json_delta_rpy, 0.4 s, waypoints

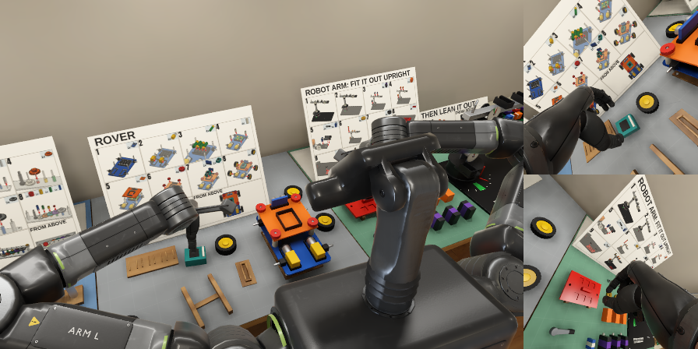R 453 -253 149, -6 -30 -95, 98 -18 0, 0, tips 15 36 125, 16 57 125, 6 44 74, -9 40 67, -21 39 60. L 436 232 90, 0 0 -100, -99 14 0, 56, tips 15 -11 124, 24 -82 125, 6 -82 125, -10 -40 66, -21 -39 59. Base. Camera -156 249 758, 73 -23 -64, -30 -95 0

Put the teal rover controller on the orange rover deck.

{"right": {"position": {"x": 0.1, "y": -0.2, "z": -0.4}, "grip": 0.01, "thumb": {"thumb_x": 0.2, "thumb_y": 0.0, "thumb_z": 0.0}, "index": {"index_x": -0.5, "index_y": 0.2, "index_z": 0.0}, "middle": {"middle_x": -0.2, "middle_y": -0.1, "middle_z": -0.1}, "ring": {"ring_x": -0.1, "ring_y": 0.1, "ring_z": 0.0}, "little": {"little_x": 0.2, "little_y": 0.0, "little_z": 0.0}}, "left": {"position": {"x": 0.1, "y": 2.3, "z": -64.2}, "rotation": {"roll": 0.1, "pitch": 0.1, "yaw": 1.5}, "grip": 0.59, "thumb": {"thumb_x": 0.0, "thumb_y": 0.2, "thumb_z": 0.0}, "index": {"index_x": 0.0, "index_y": -0.2, "index_z": 0.0}, "middle": {"middle_x": 0.0, "middle_y": -0.1, "middle_z": 0.0}, "ring": {"ring_x": 0.0, "ring_y": 0.0, "ring_z": -0.1}, "little": {"little_x": 0.2, "little_y": 0.1, "little_z": 0.1}}}
